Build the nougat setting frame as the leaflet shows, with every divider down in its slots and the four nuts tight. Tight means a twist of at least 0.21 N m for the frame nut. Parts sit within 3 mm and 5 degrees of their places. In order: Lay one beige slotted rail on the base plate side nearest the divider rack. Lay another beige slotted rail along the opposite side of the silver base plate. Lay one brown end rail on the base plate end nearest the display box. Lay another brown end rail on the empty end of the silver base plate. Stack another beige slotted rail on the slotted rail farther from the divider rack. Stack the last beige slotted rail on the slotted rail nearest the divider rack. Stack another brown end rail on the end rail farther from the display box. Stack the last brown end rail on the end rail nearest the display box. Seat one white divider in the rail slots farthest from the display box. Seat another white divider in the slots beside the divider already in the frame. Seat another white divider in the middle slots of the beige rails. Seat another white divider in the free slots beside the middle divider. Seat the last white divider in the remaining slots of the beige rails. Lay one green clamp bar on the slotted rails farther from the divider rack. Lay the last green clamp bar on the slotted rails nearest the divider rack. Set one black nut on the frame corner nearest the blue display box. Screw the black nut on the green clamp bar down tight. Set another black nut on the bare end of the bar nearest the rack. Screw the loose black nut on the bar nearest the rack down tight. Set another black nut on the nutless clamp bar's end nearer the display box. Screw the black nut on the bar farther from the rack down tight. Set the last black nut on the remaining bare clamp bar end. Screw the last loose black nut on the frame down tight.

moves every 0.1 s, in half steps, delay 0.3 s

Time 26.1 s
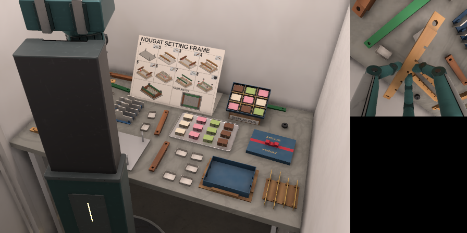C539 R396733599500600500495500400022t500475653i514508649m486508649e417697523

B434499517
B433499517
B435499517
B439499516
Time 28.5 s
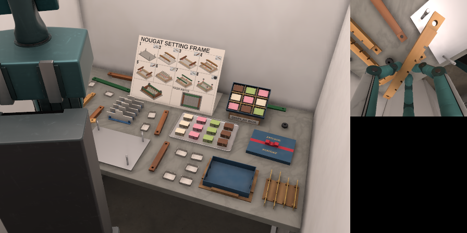C539 R392732526500600501501501400022t500475653i514508649m486508649e416700452

R606500495502526498500
R604500495503526497500
R602500492503524497500
R588500493502520498500
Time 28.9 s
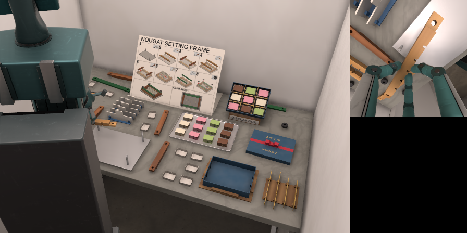C539 R414732525501600503482503402019t500474653i512507649m488507648e424703448

R571502493500516498500
R558502497500510498500
R546502498500506498500
R527506498
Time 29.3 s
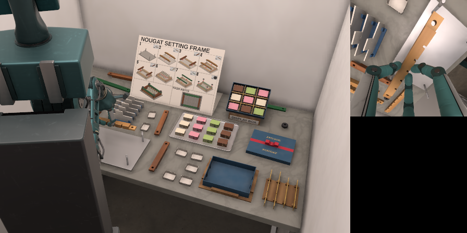C539 R434733524502600504467504406019t500474653i512507649m488507648e429704445

R513510497
hold
R500502500
hold
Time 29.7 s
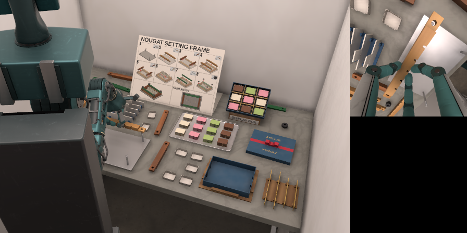C539 R441734523503600504465505407019t500474653i512507649m488507648e431704444

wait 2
R498500500
hold
R498502500500500502500
R500504500
R500506500
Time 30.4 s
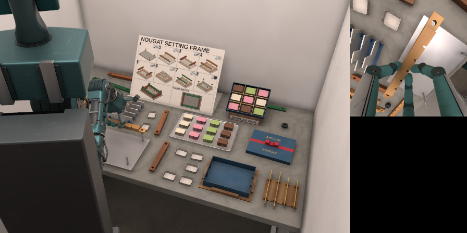C539 R440734523503600504465505407019t500474653i512507649m488507648e431704444

R500508500
R500508500
R500506498
hold
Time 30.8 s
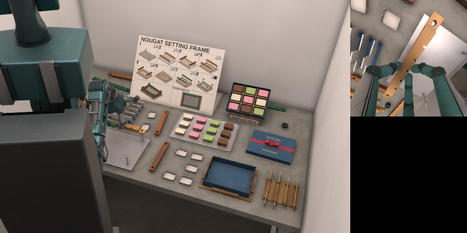C539 R440736523502600504465504407019t500474653i512507649m488507648e431705444

R500500500
hold
R500500502
R500510502
R500522502
R500536502
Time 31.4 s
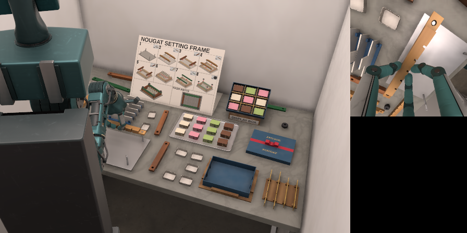C539 R440737523502600504465504407019t500474653i512507649m488507648e431705443

R502542502
R502536502
R502528502
R502520502
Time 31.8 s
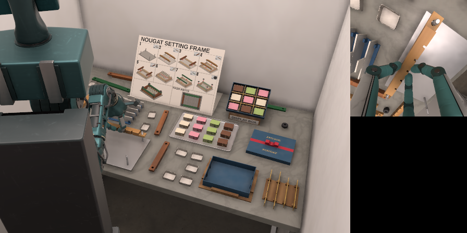C539 R440742523502600503465504407019t500474653i512507649m488507648e431705442

R502512502
R502506502
hold
hold
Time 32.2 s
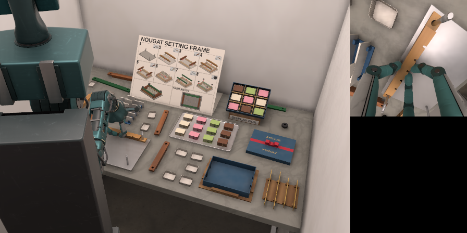C539 R440748524502600503465504407019t500474653i512507649m488507648e431705441

hold
R502500502
hold
hold
hold
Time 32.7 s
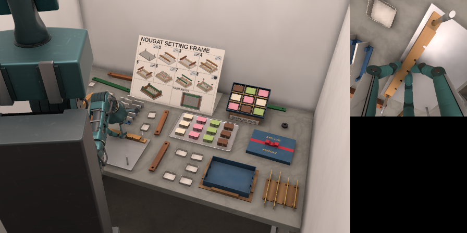C539 R440749523502600503465504407019t500474653i512507649m488507648e431706440

Rt500514495i495497497m505497497
Rt500506498i498499499m502499499
Rt500499500i501500500m499500500
hold
Rt500499500i502501500m498501500
Rt500498499i502501500m498501500
